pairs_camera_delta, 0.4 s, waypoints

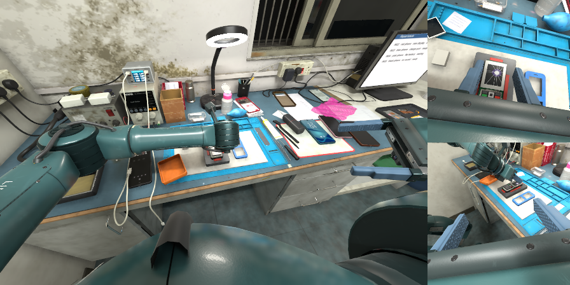R 300 10 329, -89 3 45, 28 -76 59, 110. L 2 -24 566, -13 -3 99, 98 -14 13, 50. Camera 451, 0 -71 -70

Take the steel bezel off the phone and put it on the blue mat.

R: position x=+0 y=+0 z=+0 | L: position x=-4 y=-1 z=+1 rotation rx=+0.0 ry=-0.1 rz=+0.0
